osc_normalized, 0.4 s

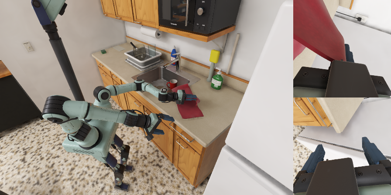R 478 -110 1070, 74 34 -57, 52 24 82, 94. L 657 207 1017, 98 15 -14, 12 11 99, 8. Camera 510 -637 1706, -18 76 -63, 98 15 -10

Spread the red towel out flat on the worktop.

[0.000, 0.000, 0.000, 0.000, 0.000, 0.000, -0.99, 0.001, -0.005, -0.006, 0.000, 0.000, 0.000, 1.00]
